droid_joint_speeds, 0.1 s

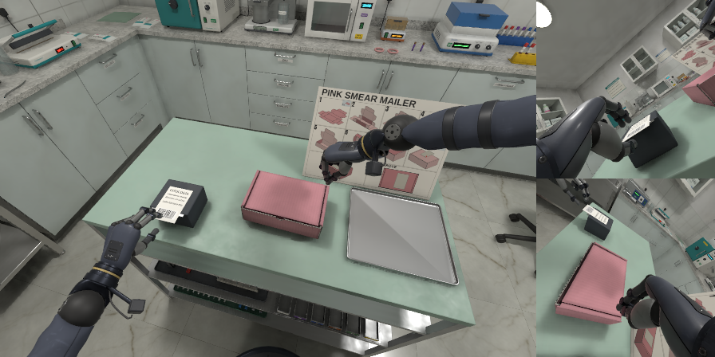R joints 111 40 -139 95 -47 20 142, 562 -172 1014, 1 1 -100, 53 85 1, 0, tips 15 48 122, 24 49 125, 5 48 123, -10 41 57, -22 42 51. L joints -31 28 7 113 -16 13 44, 451 297 963, 79 -20 -58, -56 14 -82, 30, tips 15 -24 125, 24 -69 125, 6 -69 125, -10 -40 66, -22 -39 60. Torso joints 806. Base. Head 0 49. Camera 127 0 1515, 66 0 -75, 0 -100 0

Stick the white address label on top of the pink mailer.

[0.01, 0.00, -0.01, 0.01, 0.00, -0.01, 0.01, 1.00, 0.000, 0.000, 0.000, 0.000, 0.000, 0.000, 0.000, 0.000, 0.000, 0.001, 0.011, -0.006, 0.000, 0.000, 0.000, 0.19, -0.01, -0.12, -0.15, -0.01, -0.02, -0.02, 0.68, 0.000, 0.000, 0.000, 0.000, 0.000, 0.000, 0.000, 0.000, 0.000, 0.000, 0.000, 0.000, 0.000, 0.000, 0.000, 0.000, 0.000, 0.000, 0.00, 0.00, 0.00]
